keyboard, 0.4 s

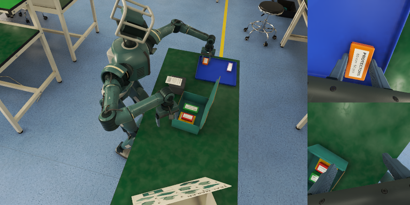R 102 1005 737, 8 100 -3, -90 6 -43, 100. L 477 1195 1516, 0 100 0, -96 0 29, 45. Base. Camera 1215, 2 76 65, 100 -3 0

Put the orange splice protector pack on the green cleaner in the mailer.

L> r18 s2 q1 x5
